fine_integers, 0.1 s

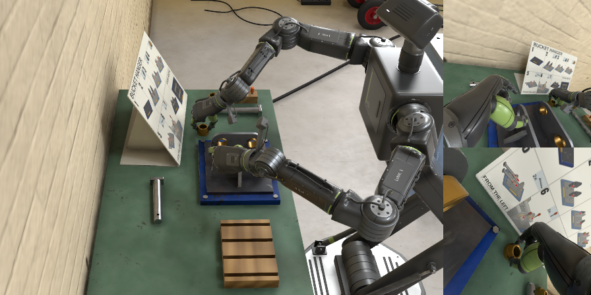R 619 -154 876, 1 -34 -94, 100 2 0, 16, tips 15 25 124, 15 67 126, 6 44 67, -10 40 59, -21 41 54. L 558 158 1021, 1 -84 -54, -100 -2 1, 36, tips 15 -11 124, 15 -82 125, 6 -43 74, -10 -40 66, -21 -39 59. Base. Camera 646 1501 2072, -4 -79 -61, -100 3 3
61919,-15369,87641,20071,20527,-3508,1572,1524,2457,12432,1469,6698,12565,646,4360,6666,-990,4050,5910,-2109,4063,5374,55847,15765,102107,16327,-15962,8871,3628,1476,-1135,12418,1522,-8198,12539,612,-4326,7402,-974,-4016,6590,-2147,-3936,5932,0,0,0

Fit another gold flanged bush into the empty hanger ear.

61979,-15366,88824,20074,20528,-3510,66,1715,4476,11857,1805,4691,11909,643,4359,6467,-993,4152,5694,-2107,4037,5298,55843,15772,102111,16330,-15962,8871,3639,1486,-1109,12418,1442,-8200,12534,612,-4363,7349,-978,-4002,6541,-2122,-3927,5875,-3,-6,2
